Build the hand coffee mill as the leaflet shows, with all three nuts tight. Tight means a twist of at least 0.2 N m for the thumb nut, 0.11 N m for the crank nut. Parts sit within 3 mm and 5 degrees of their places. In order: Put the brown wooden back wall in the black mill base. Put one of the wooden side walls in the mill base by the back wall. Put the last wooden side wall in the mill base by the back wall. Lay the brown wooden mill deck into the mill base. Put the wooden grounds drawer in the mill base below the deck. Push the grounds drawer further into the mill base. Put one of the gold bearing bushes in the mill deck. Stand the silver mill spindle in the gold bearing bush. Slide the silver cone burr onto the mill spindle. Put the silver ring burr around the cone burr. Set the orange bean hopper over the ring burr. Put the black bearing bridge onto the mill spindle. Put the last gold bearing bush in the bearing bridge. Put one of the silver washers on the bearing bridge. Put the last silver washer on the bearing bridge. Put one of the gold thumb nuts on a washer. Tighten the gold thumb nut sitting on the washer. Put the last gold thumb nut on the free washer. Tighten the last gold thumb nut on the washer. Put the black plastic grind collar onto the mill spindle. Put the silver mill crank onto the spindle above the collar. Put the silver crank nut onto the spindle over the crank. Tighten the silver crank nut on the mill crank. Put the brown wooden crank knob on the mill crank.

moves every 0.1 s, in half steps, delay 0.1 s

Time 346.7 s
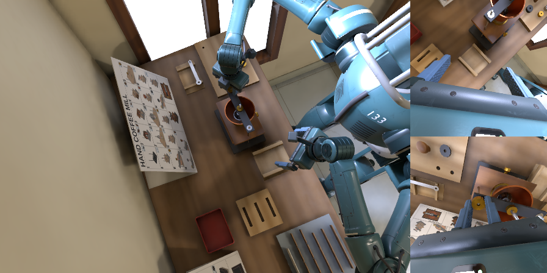C572 R498765376500600499579499438026e520714448 L539756321459587527555500584110e579712232

R502500499500516500500
R502500499500546500500
R502502499500568500500
R503502501500574500500
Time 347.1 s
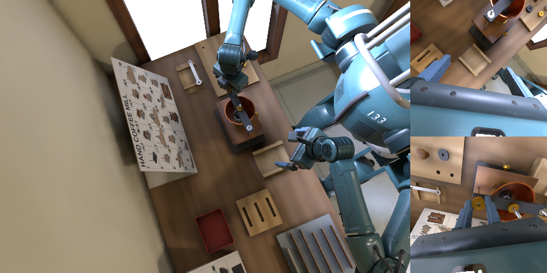C572 R498765376500600499568499427026e519714448 L539756321459587527555500584110e579712232

R503500501500574500500
R503500501500576500500
R502500499499576498500
R502500499499574498500
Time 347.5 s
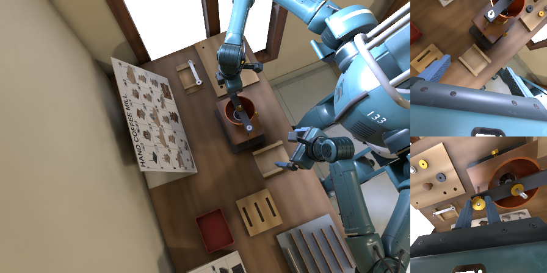C572 R498765376499600499519499402026e520714448 L539756321459587527555500584110e579712232

R503500498500574500500
R504500500500576500500
R504500500499576498500
R503500501499574498500
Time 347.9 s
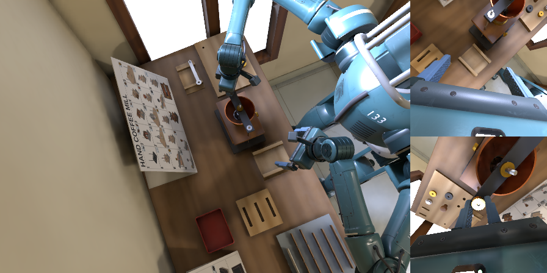C572 R498765376498600499464499407026e520714448 L539756321459587527555500584110e579712232

R502500499499574498500
R502500499499576498500
R502500499500576500500
R502500499500558500500
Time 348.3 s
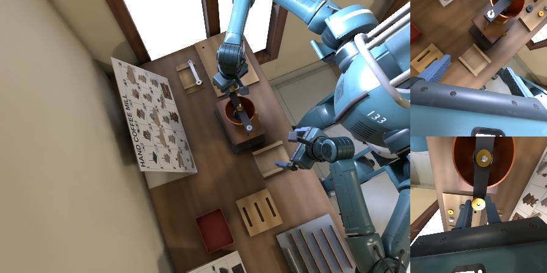C572 R498765376498600499420498440026e520714448 L539755321459587527555500584110e579712232

R502500499500528500500
hold
hold
R500500500500500500515
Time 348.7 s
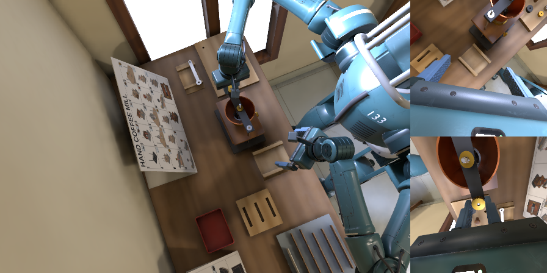C572 R498765376498600500407498463026e520714448 L539755321459587527555500584110e579712232

hold
hold
hold
hold
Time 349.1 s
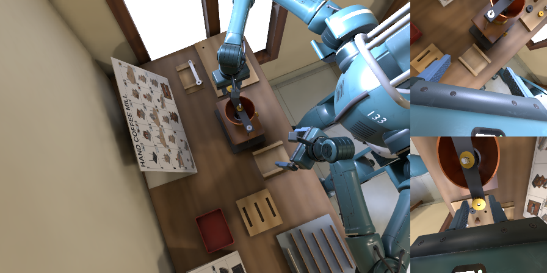C572 R498765376498600500407498463041e520714448 L539755321459587527555500584110e579712232

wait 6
R500500500500486500500
R500500500500462500500
R500500500500444500500
R500500500500438500500
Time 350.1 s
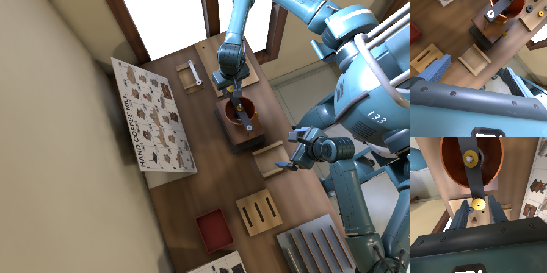C572 R498765376498600500413498451041e520715448 L539755321459587527555500584110e579712232

R500500500500438500500
R502500499500440500500
R500500500500440500500
R500500500500438500500
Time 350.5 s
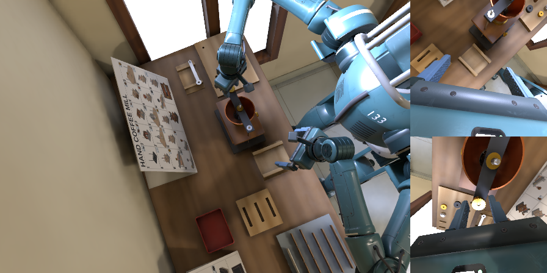C572 R498765376499600499444498417041e519716448 L539755321459587527555500584110e579712232

R500500500500438500500
R500500500500440500500
R500500500500440500500
R499500498500438500500
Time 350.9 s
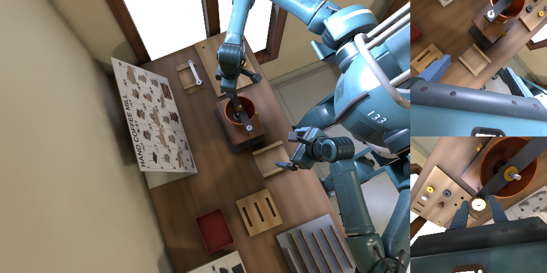C572 R498765376499600499487498401041e519717448 L539755321459587527555500584110e579712232

R499500498498438501500
R500500500498440501500
R501500502500440500500
R500500500500438500500
